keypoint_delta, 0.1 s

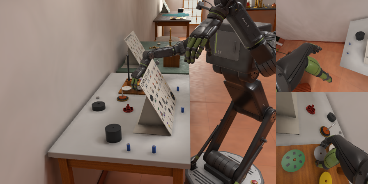R -13 671 1639, 0 100 0, -74 0 -67, 51, tips 15 14 125, 24 78 125, 6 81 125, -9 39 59, -21 40 53. L 217 272 949, 0 100 0, 82 0 57, 96, tips 15 12 123, 21 -106 124, 4 -106 125, -13 -107 122, -28 -104 102. Base. Camera 708, -1 40 92, 100 3 0

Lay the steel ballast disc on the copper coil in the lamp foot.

R500494499490499490512499510t501509500i500496500m500496499r500501498l500501498 L501500500499500499499500499 B500500500
